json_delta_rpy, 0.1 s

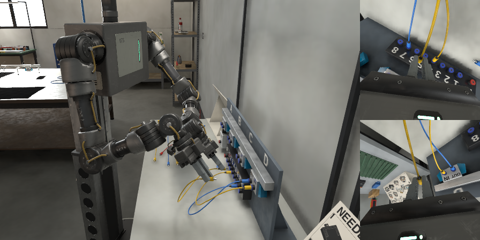R 552 -295 240, 64 -11 -76, 17 99 1, 11. L 550 -16 116, 66 -2 -75, -35 88 -33, 11. Base. Camera 716 -1030 731, -31 88 -37, 94 33 0

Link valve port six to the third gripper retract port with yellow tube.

{"right": {"position": {"x": 5.0, "y": 13.0, "z": -4.7}, "rotation": {"roll": 0.1, "pitch": 0.0, "yaw": 2.2}, "grip": 0.00}, "left": {"position": {"x": 3.4, "y": -8.0, "z": -11.7}, "rotation": {"roll": 0.9, "pitch": -0.2, "yaw": 0.3}, "grip": 0.00}}
